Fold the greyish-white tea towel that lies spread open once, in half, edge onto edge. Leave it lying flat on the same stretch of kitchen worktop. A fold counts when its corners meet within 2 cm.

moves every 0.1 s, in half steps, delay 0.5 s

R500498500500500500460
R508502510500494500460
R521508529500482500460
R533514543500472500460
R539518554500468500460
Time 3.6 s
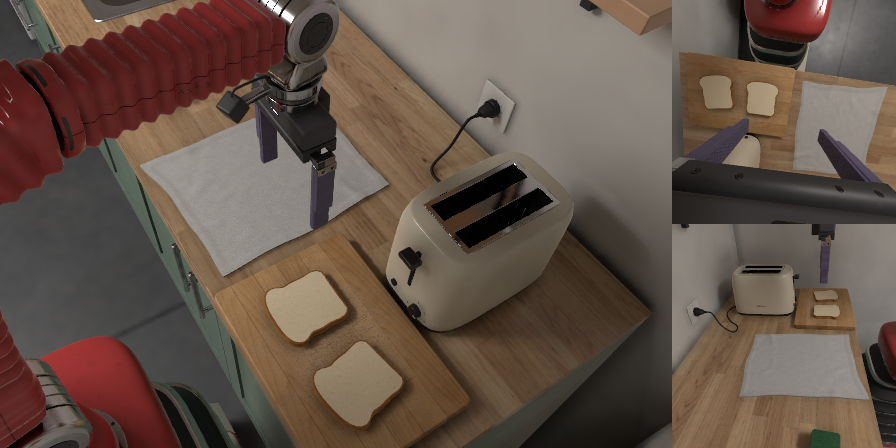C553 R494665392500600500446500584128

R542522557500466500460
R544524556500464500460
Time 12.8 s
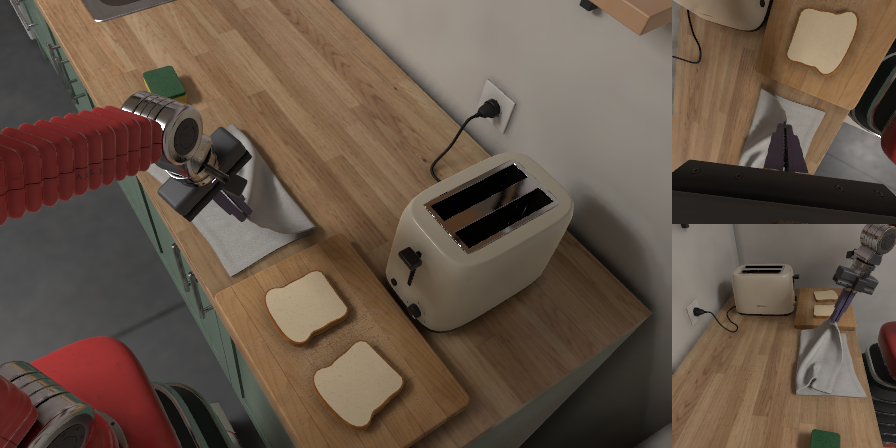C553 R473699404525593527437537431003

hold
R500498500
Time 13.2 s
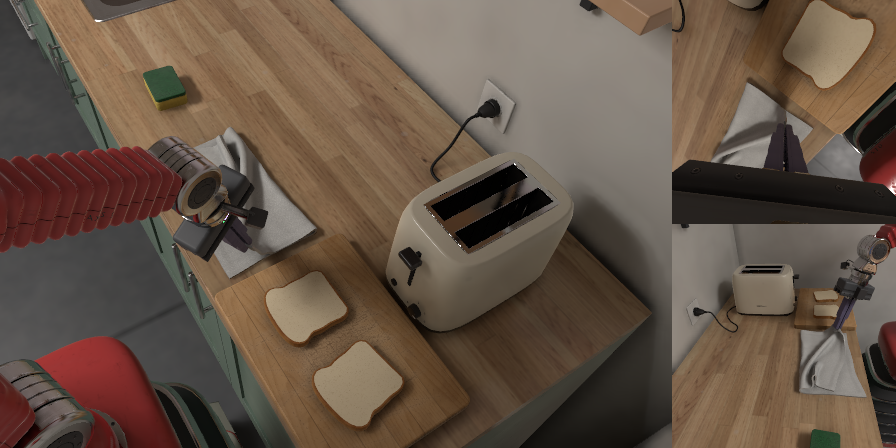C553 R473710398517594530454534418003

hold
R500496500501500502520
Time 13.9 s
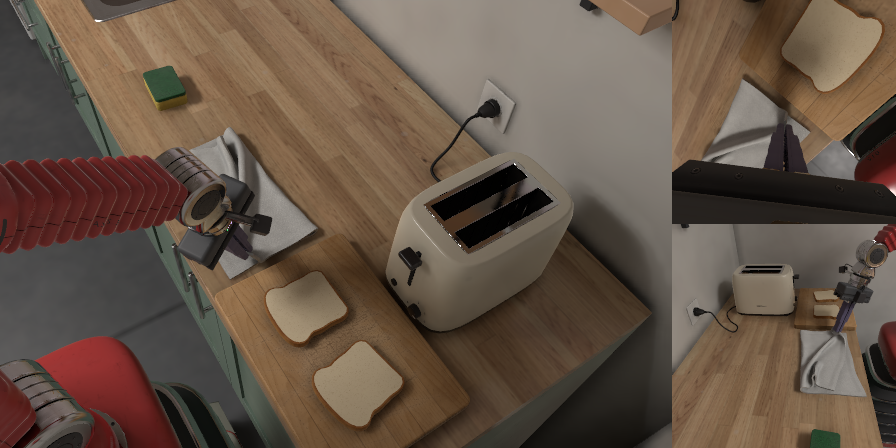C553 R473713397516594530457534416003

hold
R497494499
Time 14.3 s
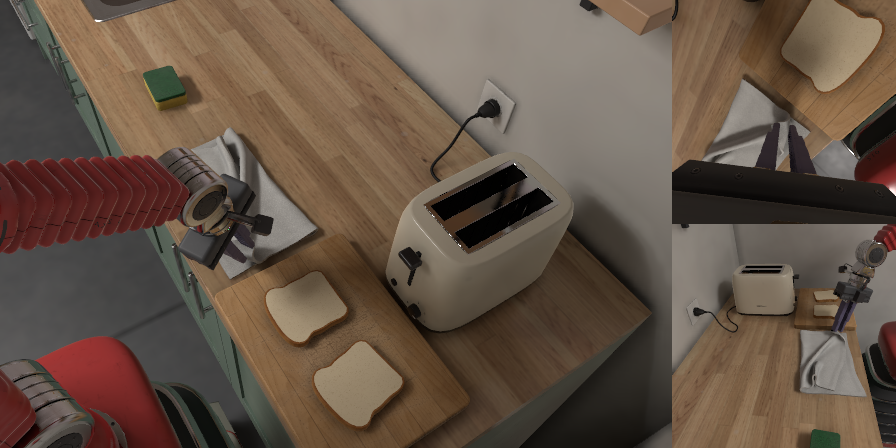C553 R473713397515594530457534416021

R481444507499512503500
R475444520496522506500
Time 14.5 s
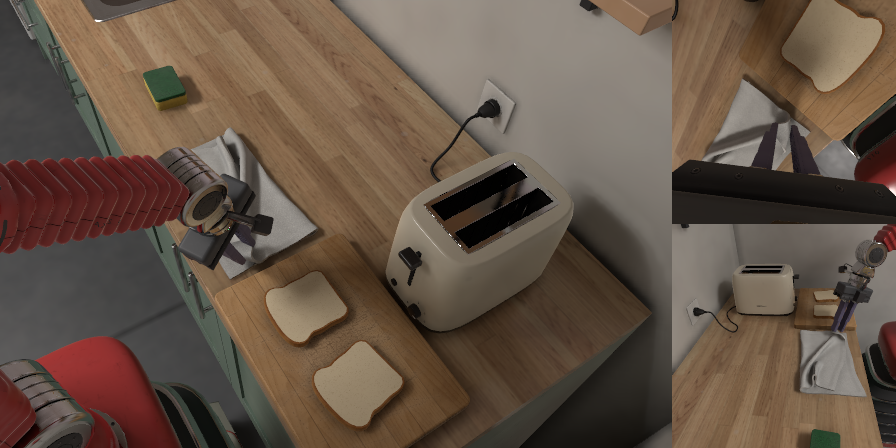C553 R473713397515594530457534416023

R469448539495530508500
R466456553495534510500
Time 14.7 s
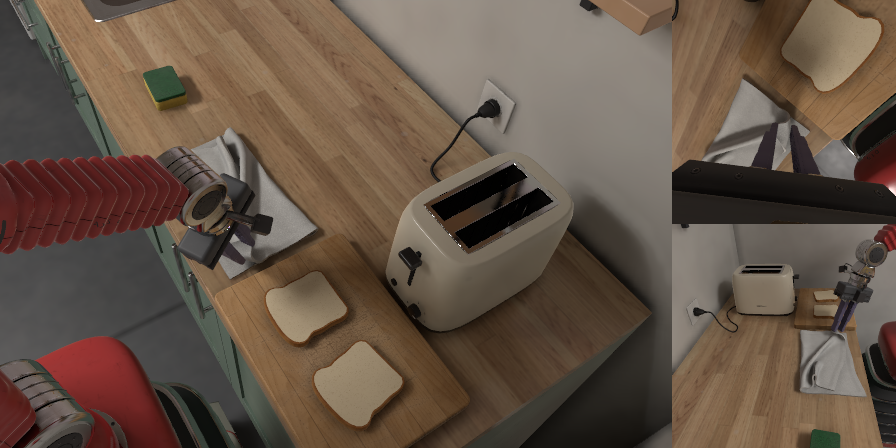C553 R472712397515594530457534416023

R463466562495534510500
R463476567495534510500
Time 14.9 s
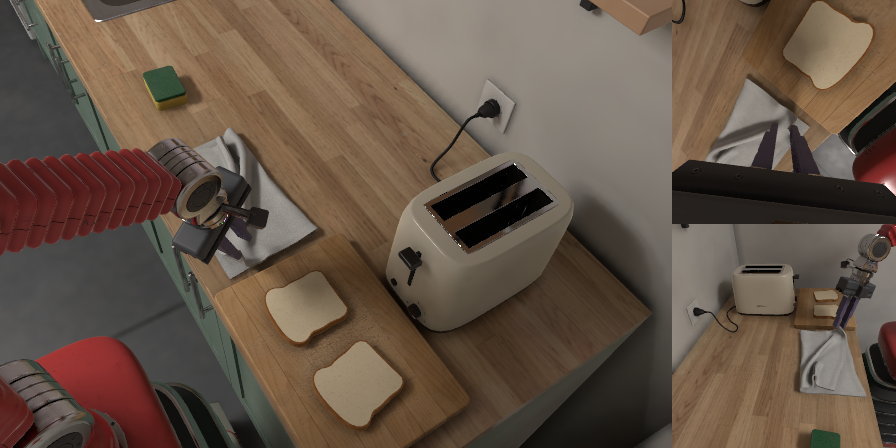C553 R471707397516594530456534417023

R463484569495534510500
R464488571495534510500
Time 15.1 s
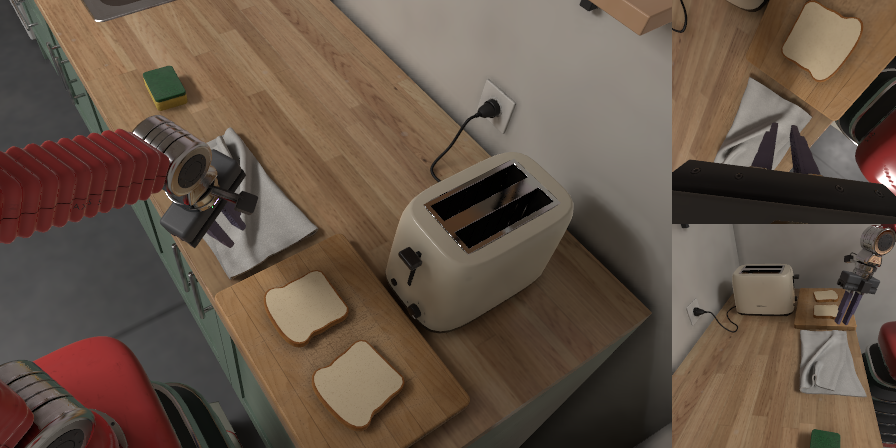C553 R468701400516595527447531421023

R464494571495536510500
R465498572495536510500
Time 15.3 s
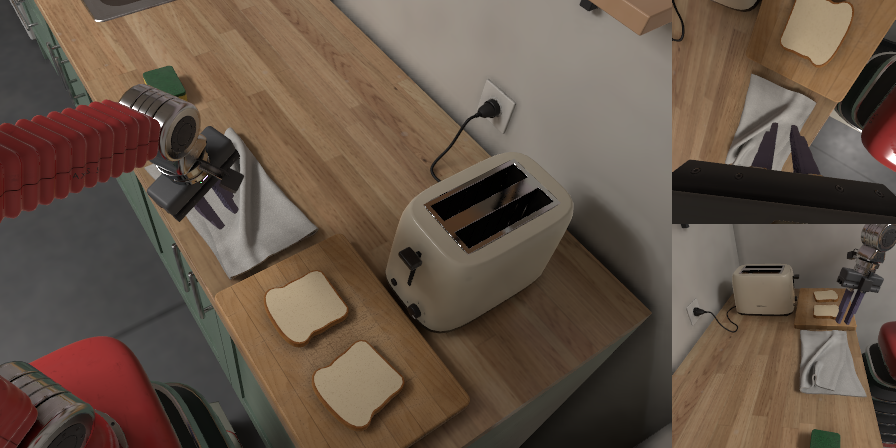C553 R464697406516596523436528428023

R465500572498534511500
R465502572498534511500
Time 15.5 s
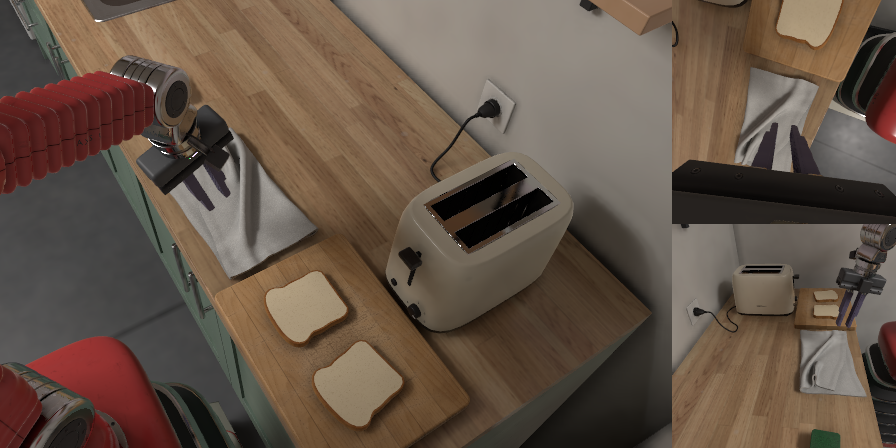C553 R461695413516597519427524436023

R464506571495534510500
R462510571495534510500
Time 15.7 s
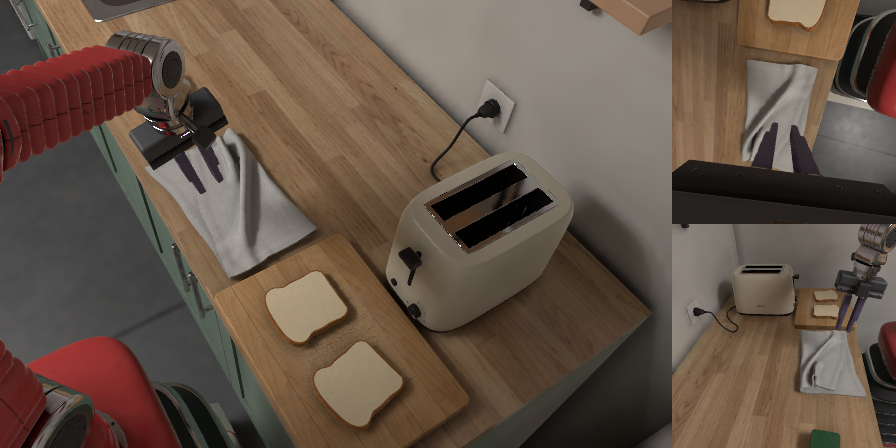C553 R457694420514598515419520445023

R462514571495534510500
R463516569497534510500
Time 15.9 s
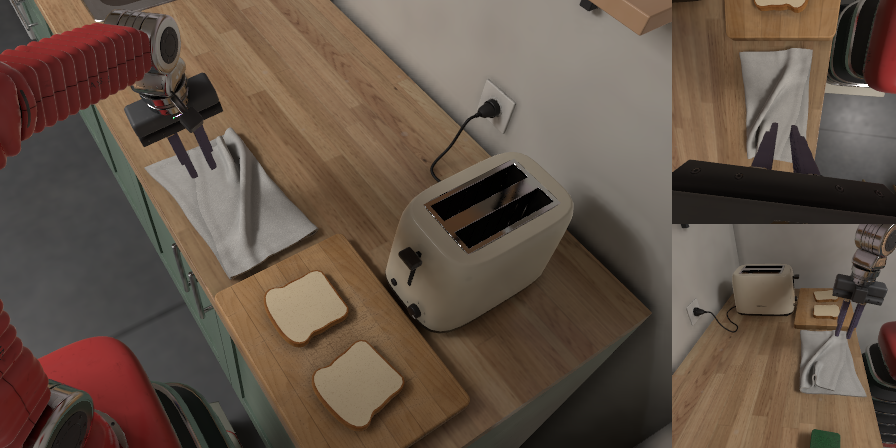C553 R453694428513599511411516456023

R465520566497532510500
R467518561497530510500
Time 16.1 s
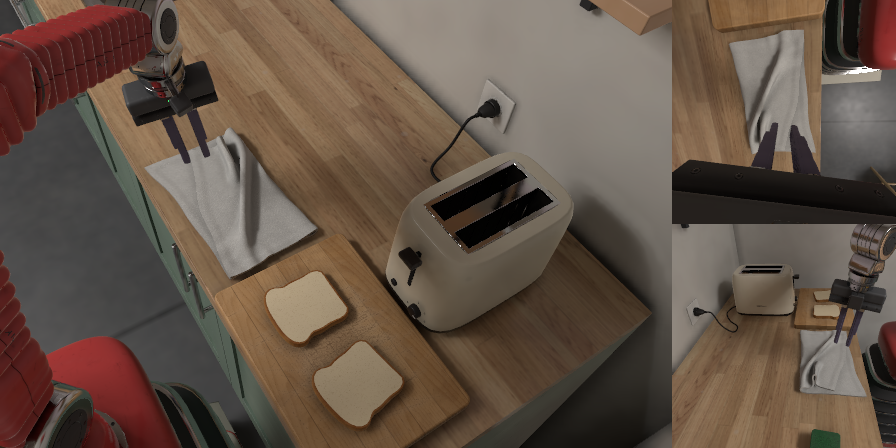C553 R449694435510599508406512468023

R470520553496524508500
R475518543499516504500
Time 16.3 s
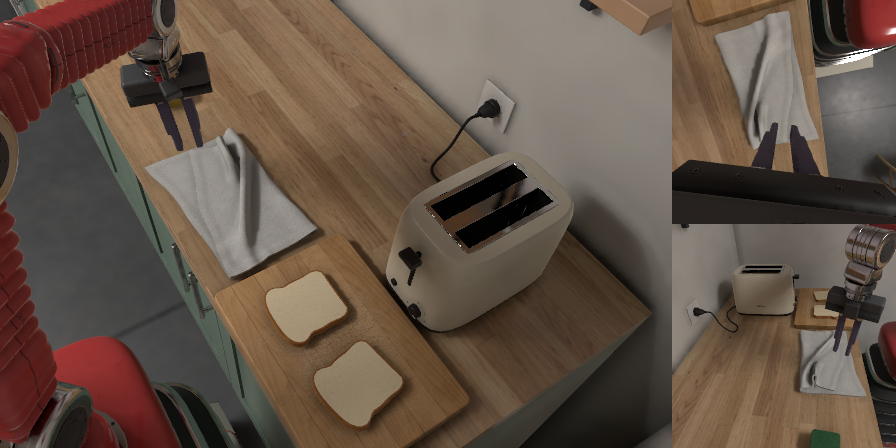C553 R445696443507600505402508480023

R485512524
hold
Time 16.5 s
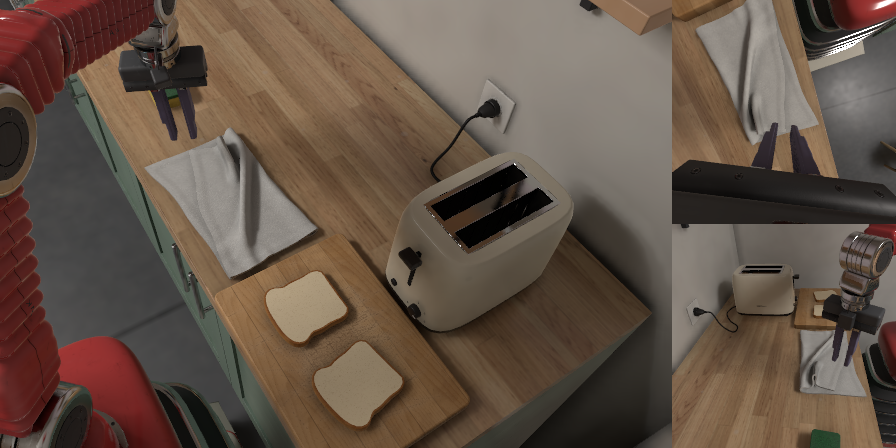C553 R441698450505600502400505492023

R498498501
hold
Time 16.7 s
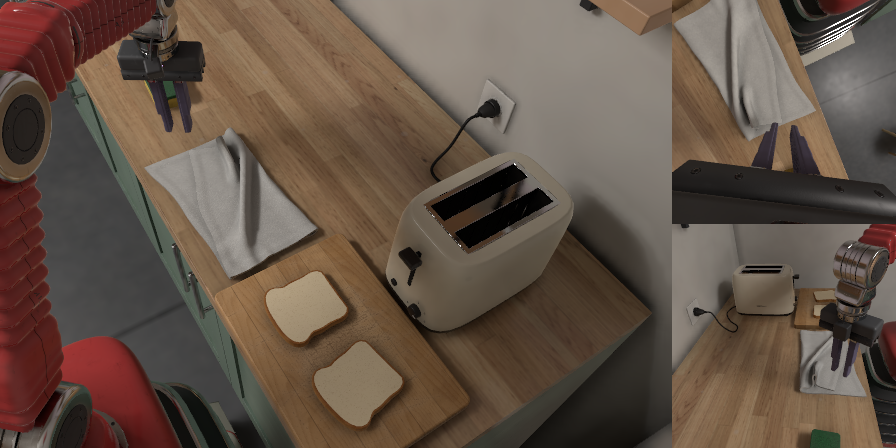C553 R438700456502600500400502502023

R502500499
R518510491500492500500
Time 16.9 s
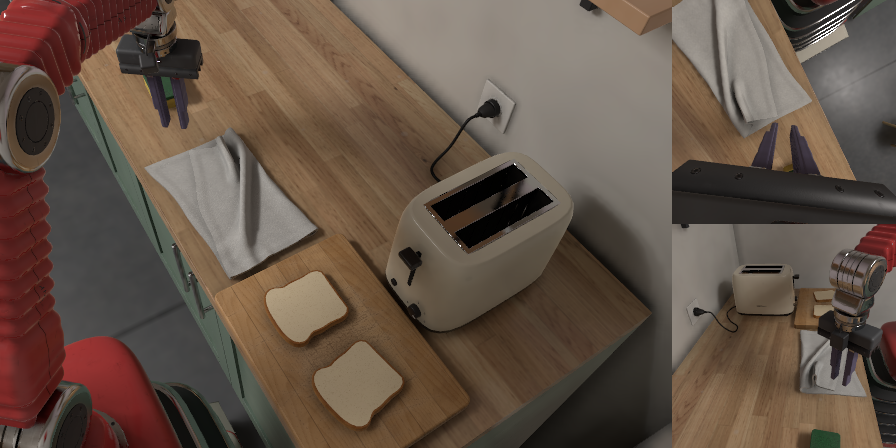C553 R436702460500600500400501507023

R532522482500484500500
R537534480500480500500
R536540481500480500500
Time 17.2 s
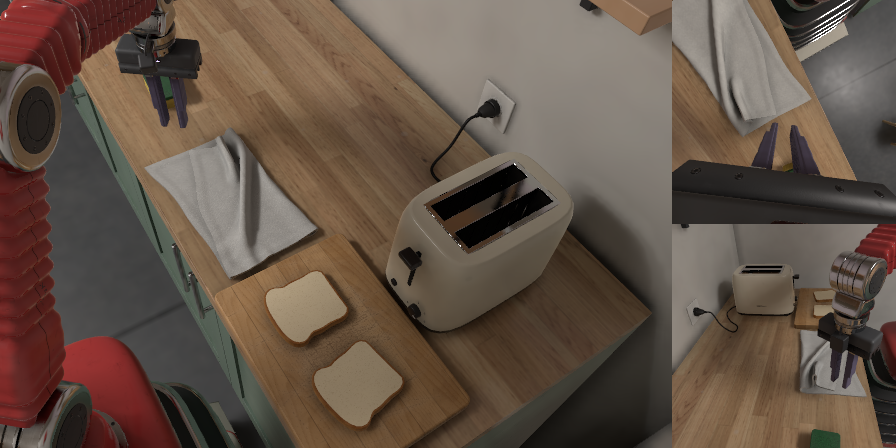C553 R435702461500600500400500507023

R531546485500486500500
R523546487
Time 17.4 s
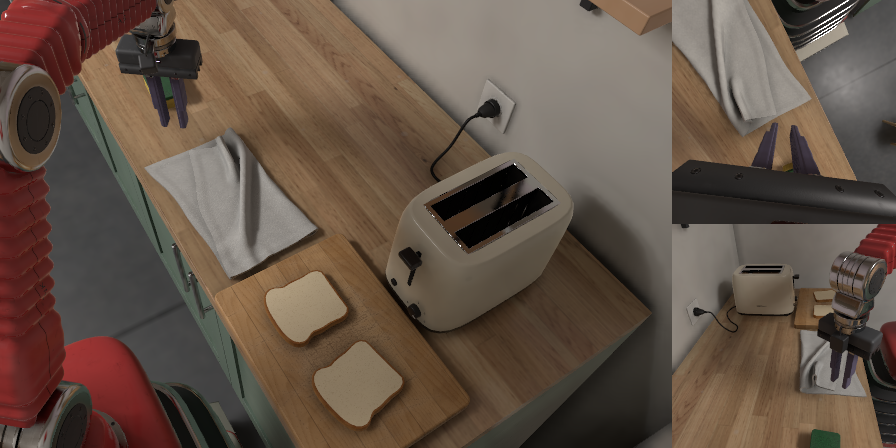C553 R436703461500600500400500507023

R512542493
R505532496
